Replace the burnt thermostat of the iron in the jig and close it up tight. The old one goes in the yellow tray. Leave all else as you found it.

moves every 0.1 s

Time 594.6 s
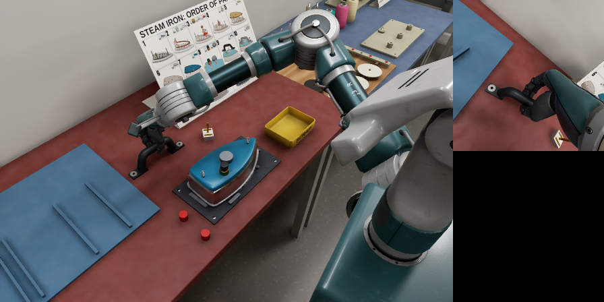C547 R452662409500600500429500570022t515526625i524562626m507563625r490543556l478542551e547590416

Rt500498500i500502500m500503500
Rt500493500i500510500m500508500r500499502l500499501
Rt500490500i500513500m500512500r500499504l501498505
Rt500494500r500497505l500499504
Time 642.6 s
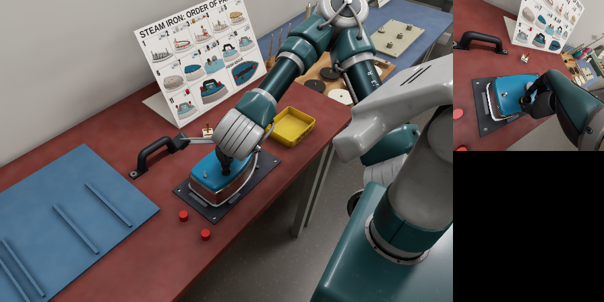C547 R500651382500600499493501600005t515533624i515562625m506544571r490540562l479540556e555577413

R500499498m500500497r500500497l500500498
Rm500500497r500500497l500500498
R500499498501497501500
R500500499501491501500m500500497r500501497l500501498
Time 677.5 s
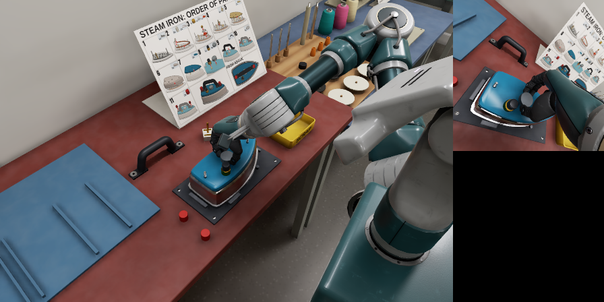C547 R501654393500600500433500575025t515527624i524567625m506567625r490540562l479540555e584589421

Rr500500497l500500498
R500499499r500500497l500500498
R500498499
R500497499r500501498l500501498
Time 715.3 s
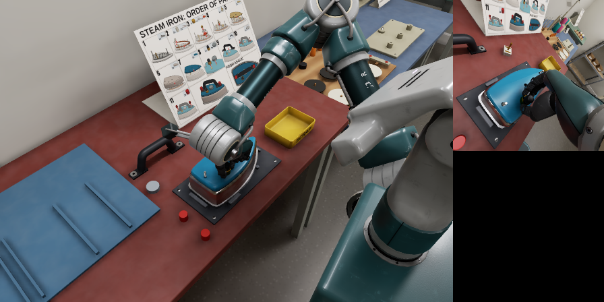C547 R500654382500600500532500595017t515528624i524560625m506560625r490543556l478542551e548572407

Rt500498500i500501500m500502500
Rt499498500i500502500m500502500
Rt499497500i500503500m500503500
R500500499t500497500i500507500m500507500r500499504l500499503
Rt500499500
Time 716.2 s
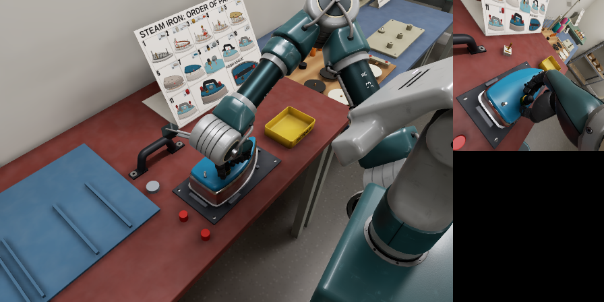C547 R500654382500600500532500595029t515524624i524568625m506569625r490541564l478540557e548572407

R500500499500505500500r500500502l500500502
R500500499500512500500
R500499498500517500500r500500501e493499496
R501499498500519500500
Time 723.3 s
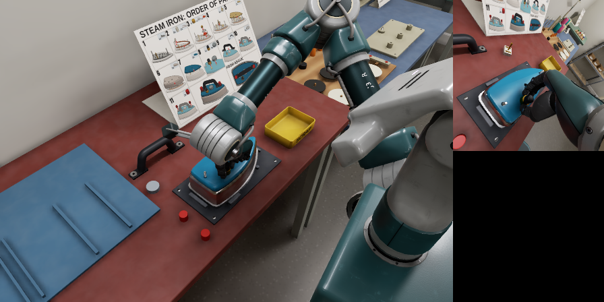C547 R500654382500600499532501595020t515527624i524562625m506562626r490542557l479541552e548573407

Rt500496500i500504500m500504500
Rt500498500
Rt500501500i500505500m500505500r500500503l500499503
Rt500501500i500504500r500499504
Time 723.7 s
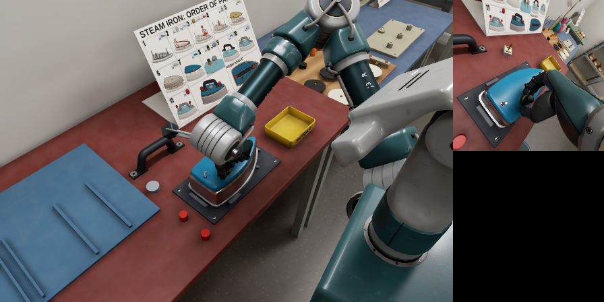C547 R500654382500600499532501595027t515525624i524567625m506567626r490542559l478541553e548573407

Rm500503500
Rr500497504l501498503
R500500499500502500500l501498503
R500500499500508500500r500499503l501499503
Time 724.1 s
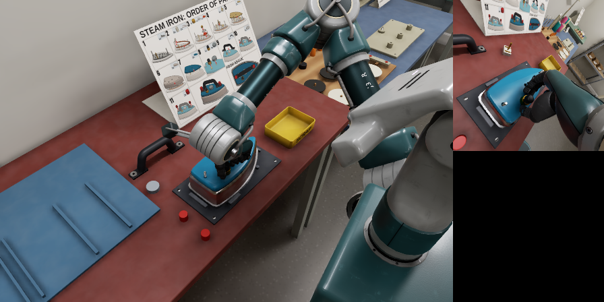C547 R500654382500600499534501594029t515525624i524568625m506569626r490539563l479538557e548573407

R501500499501515500500l500500502e493498496
R501499499501519500500r500501501
R500499498500519500500r500501501l500500501
R500500498500519500500r500501501l500500501
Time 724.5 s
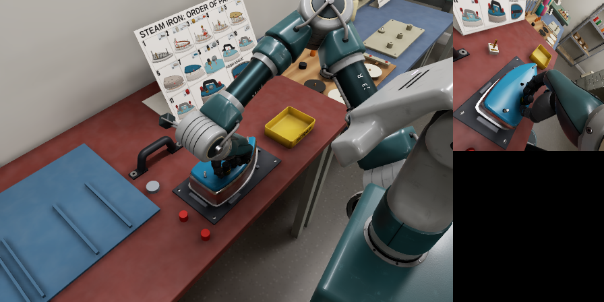C547 R500654382499600500558500581029t515525624i524568625m506569626r490540565l479538559e545572406

R501500499500519500500r500501501
R501499499500519500500
R500499499500519500500
R500500498500519500500e496500498
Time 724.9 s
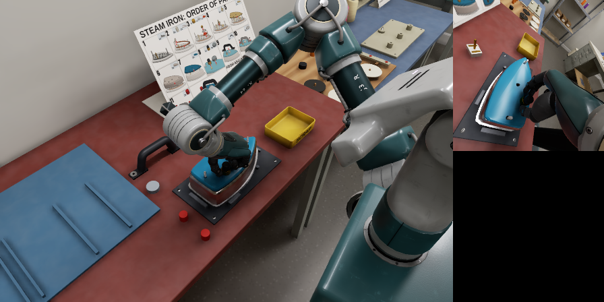C547 R500654382499600500579500561029t515525624i524568625m506569626r490541566l479539559e543574405

R500500498500519500500
R500499498500518500500
R500500499500518500500
R501500499500519500500
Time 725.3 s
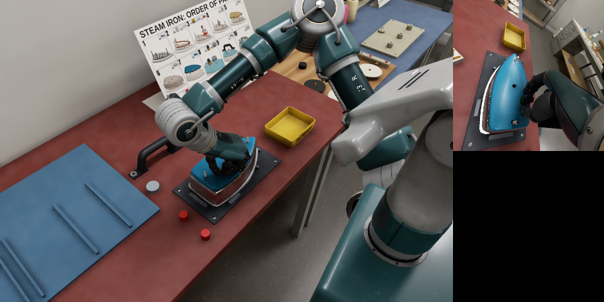C547 R500654382499600500593500536029t515525624i524568625m506569626r490541566l479539559e542574405

R501500498500519500500
R501500498500519500500
R500500498500519500500
R500499499500519500500e502500501
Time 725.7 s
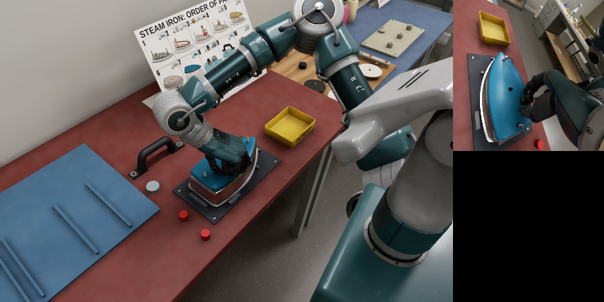C547 R500654382500600500600500508029t515525624i524568625m506569626r490541566l479539559e542575406

R500499499500519500500
R500499498500519500500
R500500498500518500500
R500500499500518500500
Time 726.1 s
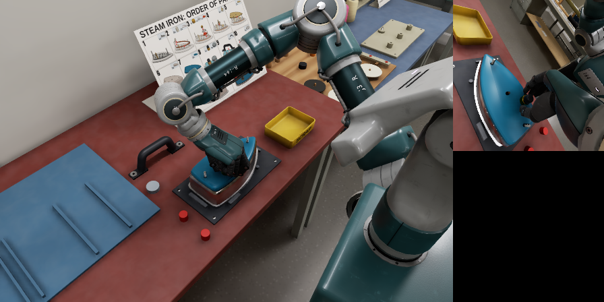C547 R500654382500600501598500480029t515525624i524568625m506569626r490541566l479539559e544575407

R500499499500518500500
R500499499500511500500
hold
hold
R501500498500500500500t500502500i500498500m500497499
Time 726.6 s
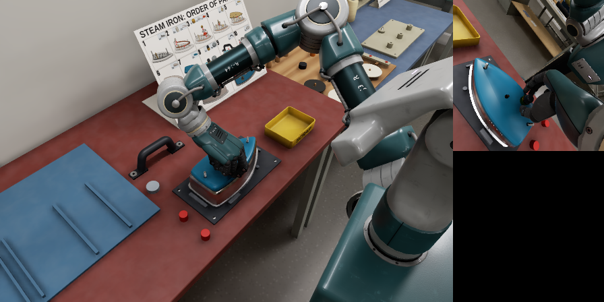C547 R500653382500600500594500467029t515525624i524568625m506569626r490541566l479539559e546576408

Rt500504500i500495500m500494499
Rm500495500
Rt500503500i500495500m500496500
R500499499t500498500i500495500m500496500
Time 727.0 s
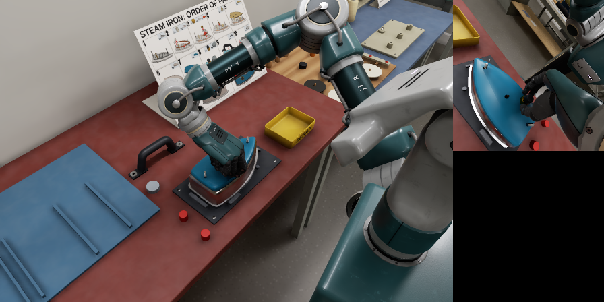C547 R500654382500600500594500467021t515528624i524563625m506563625r490541566l479539559e546576409

Rt500498500i500495500m500495500
Ri500495500m500496500
Rt500501500i499499500m500500499
Rt500506499i499498499m500499499r500500499l500501500
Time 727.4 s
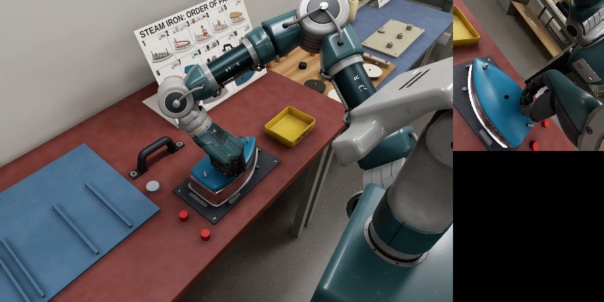C547 R500653382500600500594500467019t515526624i524560626m506561625r490541566l479539559e546576409

Rt501510498i499496498m500496498r500500497l500501498
Rt501507499m500496499l501500497
Rt501507499m500495499r500500497l501500497
Ri499495499r500500497l501500498
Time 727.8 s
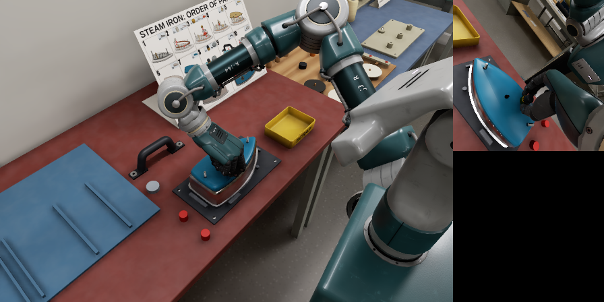C547 R500654382500600500594500467016t515529624i524559625m507560625r491541562l479539556e546576409

Rl500500498
R500500499500499500500m499496498r499500497l500500498
R500500499500492500500
R500500499501485500500t501508498r500501497l500501498
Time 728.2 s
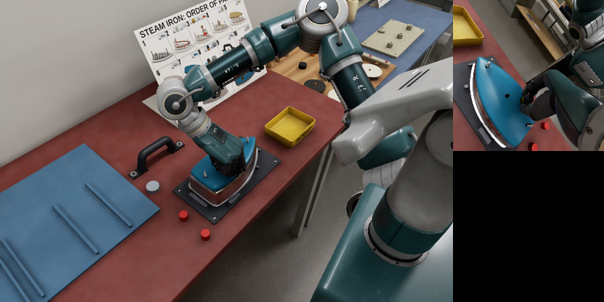C547 R500654382500600500597500475016t515529624i524559626m506560625r490540559l479539554e545576408

R500500499501482500500l500501498e494497495
R500500499500481500500t500508498i499495498r500501498
R500500499500481500500t500508498m500496498l500501499
R500500499500481500500r499501499l500501499
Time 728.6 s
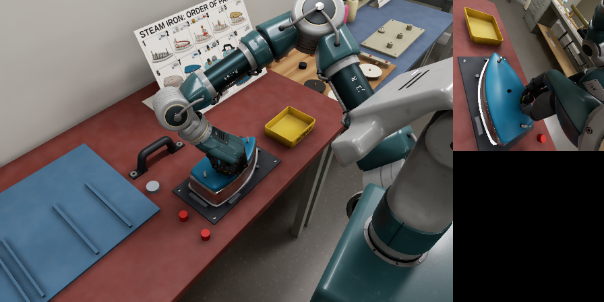C547 R500654382500600500600500503015t516529624i524559625m506560625r490541557l478541552e543575407

R500499499500481500500
R500500499500481500500t499508498r500501499l500501499
R500500499501481500500e498496497
R500499499501481500500
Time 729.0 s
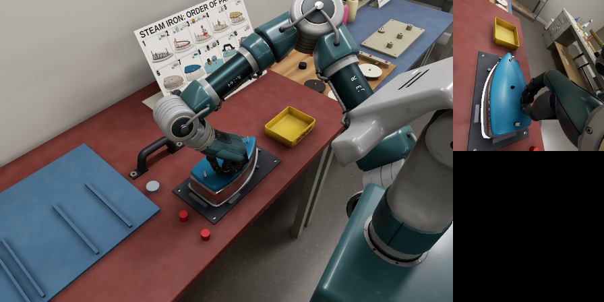C547 R500654382500600501595500531015t515529624i524559625m506560625r490542556l478542551e542575405

R500499499500481500500
R500500499500482500500
R500500499500482500500
R500499498500481500500
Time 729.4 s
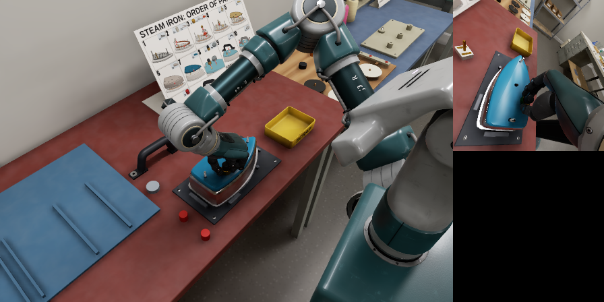C547 R500654382500600500583500556015t515529624i524559625m506560625r490542556l478542551e542574405

R500499498500481501500t500509498r500501500e504496499
R501500498500481501500
R500499499501481500500t500510497i499494498m500495498
R500499499500481500500
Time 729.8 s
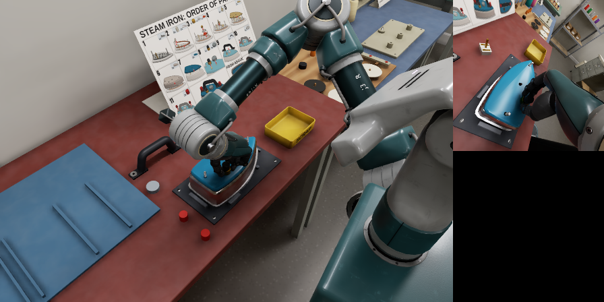C547 R500654382500600500563500578015t515529624i524559625m506560625r490543556l478542551e544573405

R500499499500482500500
R500499499500482500500
R500499499501481500500
R501499499501482500500
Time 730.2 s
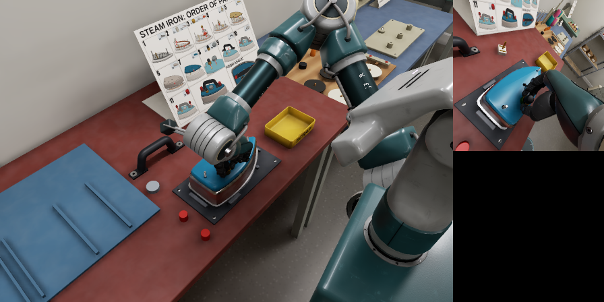C547 R500654382499600500539500592015t515529624i524559625m506560624r490543556l478542551e546573407

R501499499500489500500
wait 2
Rt500508498i499496499m500497499
Rt500503500i500499500m500499500
Rt500499500i500501500m500501500
Rt500499500i500501500m500501500
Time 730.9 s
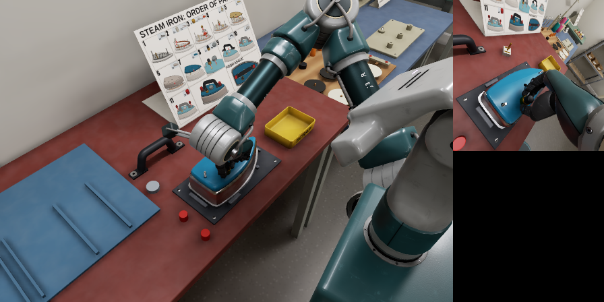C547 R500653383500600500533500594018t515527624i524560625m506560625r490543556l478542551e548573407

Rt500498500i500502500m500502500
Rt500498500i500502500m500503500
Rt500496500i500506500m500506500r500499501l500499501
Rt500497500i500507500m500506500r500500503
Rt500499500i500506500r500498506l501498505
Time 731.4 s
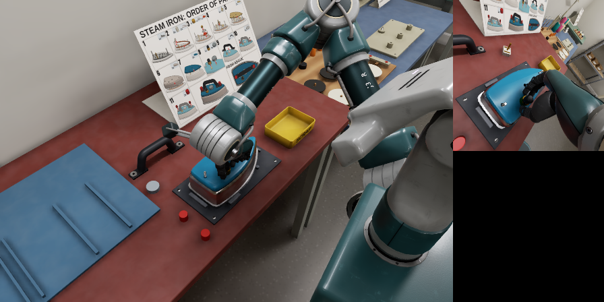C547 R500653383500600500533500594027t515523624i524566625m506566625r490543557l478541551e548573407

Rt500501500m500502500r500499503l501499503
Rr500497504l501499506
R500500498t500501500m500501500r500498504
R500500498500501500500l500499504
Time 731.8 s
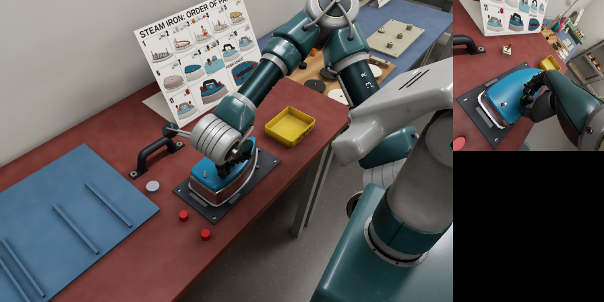C547 R500654383499600500533500594029t515524624i524569625m506568625r490540563l479539558e548573407

R500499498500508500500e497497497
R500499499500515500500r500501501
R500499499500518500500r500501501
R500500499500518500500
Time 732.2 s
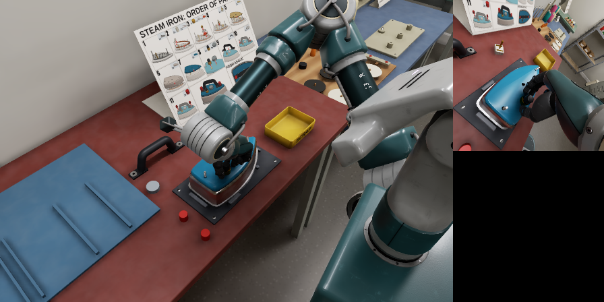C547 R500653382499600500550501587029t515524624i524569625m506569625r490540565l479539560e546572406

R501500499501518500500
R501500498501519500500
R501500498500519500500
R501500499500518500500
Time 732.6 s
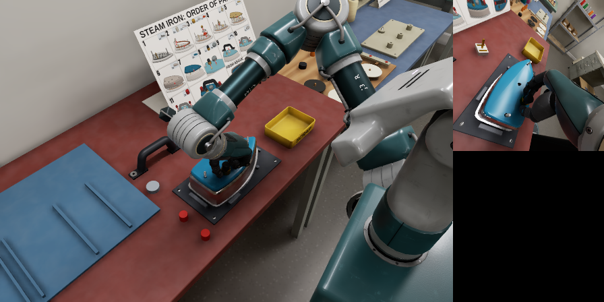C547 R500654382499600501572500569029t515524624i524569625m506569625r490540566l479539560e543573405

R501500499500518500500e497500499
R500500498500518500500
R500499498500518500500
R500499499500518500500
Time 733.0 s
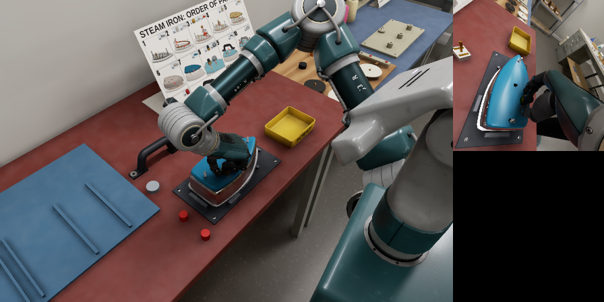C547 R500654382499600501588500547029t515524624i524569625m506569625r490540566l479539560e542574405

R500500499500518500500
R500500498500519500500
R500499498500519500500
R500499499500518500500
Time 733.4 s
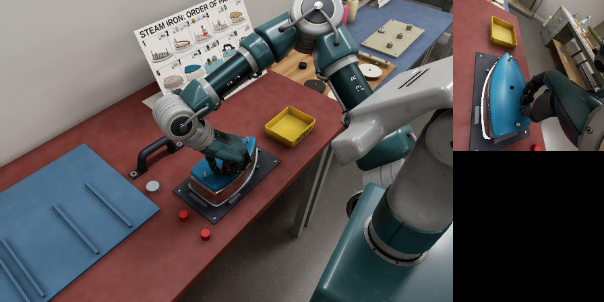C547 R500654382500600501598500521029t515524624i524569625m506569625r490540566l479539560e542575406

R500500499500518500500e503501501
R500500498499518500500
R500499498500518500500
R501499498500518500500
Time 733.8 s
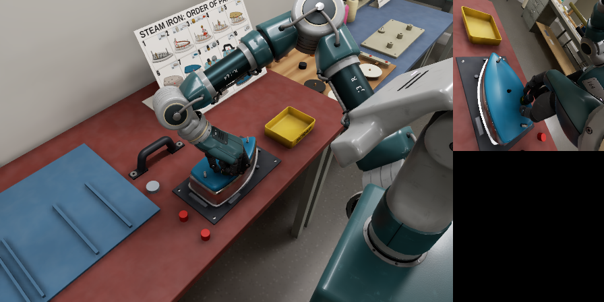C547 R500654382500600501600500493029t515524624i524569625m506569625r490540566l479539560e543576407

R501499498500518500500
R500500499500518500500
R500500499500519500500
R500500499500519500500
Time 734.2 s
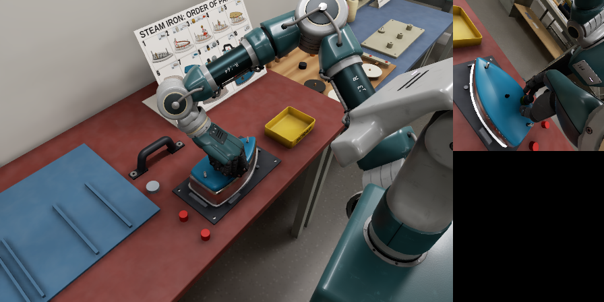C547 R500654382501600501594500466029t515524624i524569625m506569625r490540566l479539560e546577409

R501500499500518500500
R500500498500518500500e511510511
R500499498500518500500
R500499499500518501500e513511511
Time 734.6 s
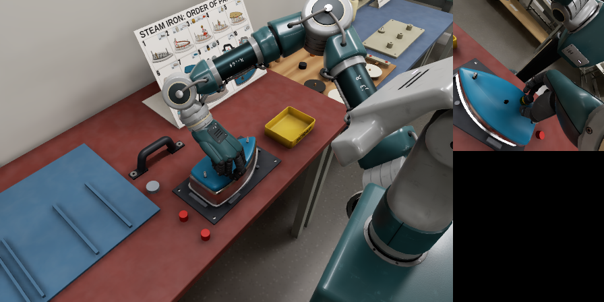C547 R500654382501600500581499442029t515524624i524569625m506569625r490540566l479539560e550579412

R500500499500518501500e515513511
R501500499500517500500
R500499499500511500500
R500499498
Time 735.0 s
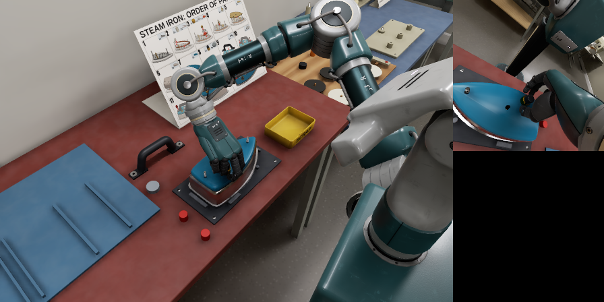C547 R500654382501600500565500424029t515524624i524569625m506569625r490540566l479539560e555583415

hold
hold
Rt500503500i500497500m500498500
Rt500505500i500495500m500496500
Rt500505500i500495500
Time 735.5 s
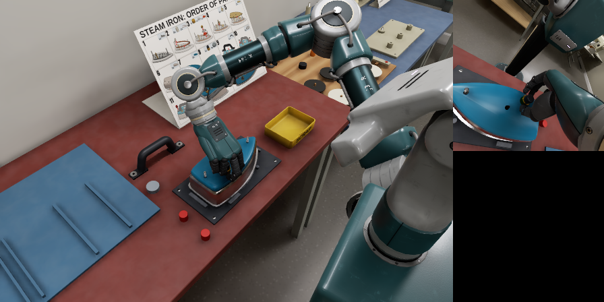C547 R500654382500600500565500424024t515527624i524566626m506567625r490540566l479539560e555583415

Rt500505500i500495500m500496500
Rt500499500i500495500m500496501
Ri500494500m500496501
Ri500494500m500495500
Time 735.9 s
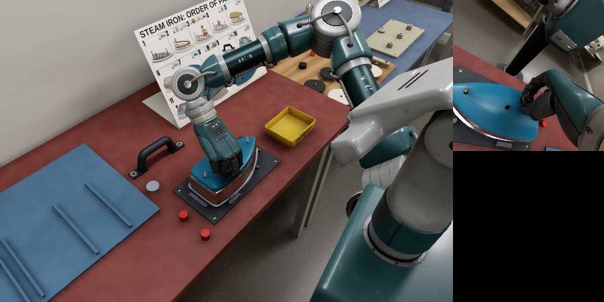C547 R500654382500600500565500424019t515527625i524560626m506562626r490540566l479539560e555583415

Ri500500499m500494500
Ri499501499m500494499
Rt500505499i499495499m500499499
Rt501510498i499492499m500498498r500500499l500501498
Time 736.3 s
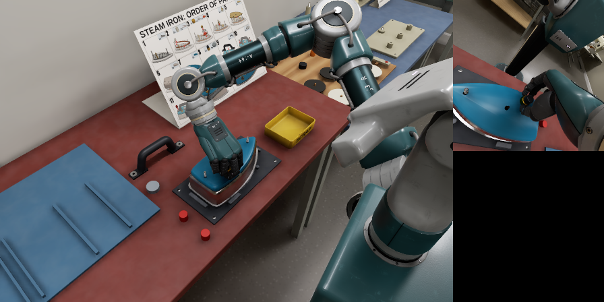C547 R500653382500600500565500424017t515527625i524560626m506559626r490540566l479539560e555583415

Rt501513497i499491498m500495497r500500497l501500497
R500500499500499500500m500493497l501501497
R500500499500492500500r500500497l501501497
R500500499500485500500i498492497m500494497r500500497
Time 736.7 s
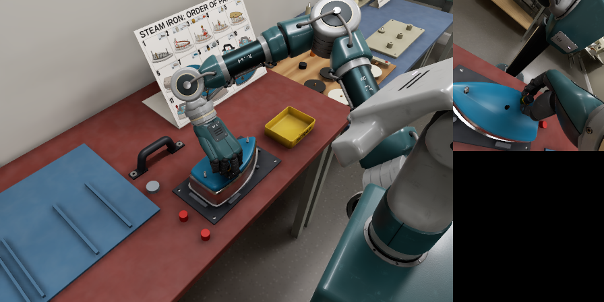C547 R500654382500600500569500428015t515528624i525558626m506559625r490540562l479540556e554583415

R500500499500482500500r500500497l500500498
R500500499500482500500r500500497l500500498
R500500499501482500500
R500500499501481500500m499495498r500501497l500501498
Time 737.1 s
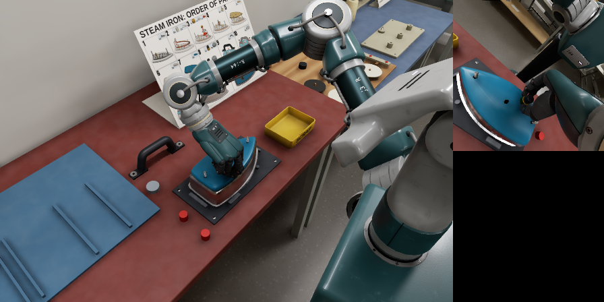C547 R500654382500600500586500449015t515528624i524558626m507559625r491540559l479540553e550583413

R500500499500481500500
R500500499500482500500
R500500499500482500500i498491497r499501499l500501499
R500500499500481500500
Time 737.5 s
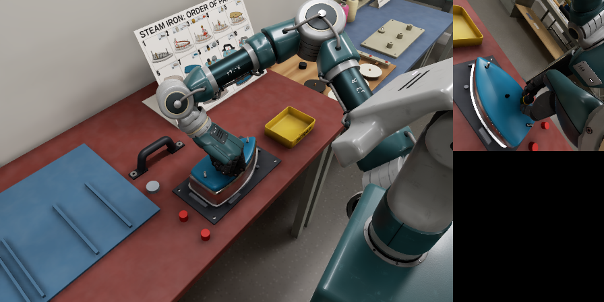C547 R500654382500600500597500474015t515528624i524558626m506559625r490541557l479541552e546583412

R500500499500481500500e493497496
R500500499500482500500r500502499
R500500499501482500500
R500500499501481500500
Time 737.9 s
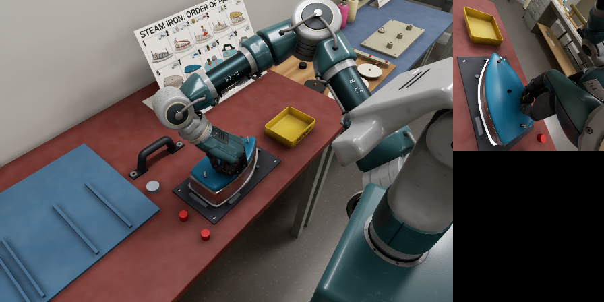C547 R500654382500600500600500502015t515528624i524558626m506559625r490543556l478542551e543582410

R500500499500481500500
R500500499500482500500
R500500499500482500500e498496497
R500500498500482500500e498490494
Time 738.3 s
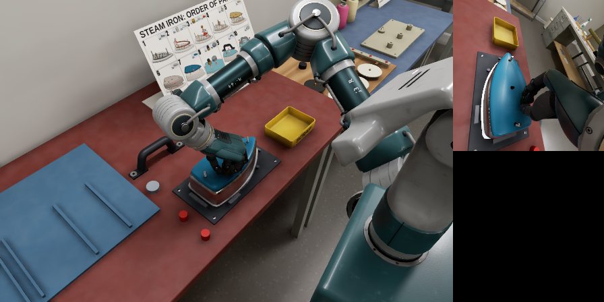C547 R500654382500600500595500530015t515528624i524558626m506559625r490543556l478542551e542581409

R500500498500482500500e499487492
R500500499500481500500
R500500499500481500500
R500500499501482500500
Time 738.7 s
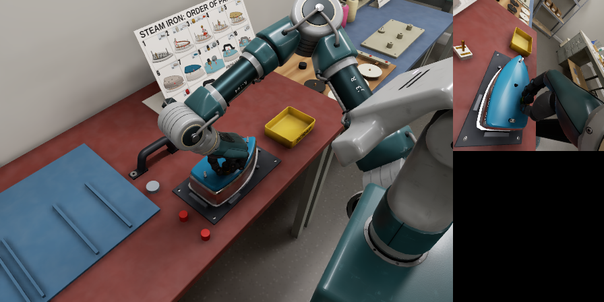C547 R500654382500600500583500555015t515528624i524558626m506559625r490543556l478542551e542577407

R500500498501482500500
R500500498500482500500e504496500
R500500499500482500500t502512497m500496499
R500500499500482500500
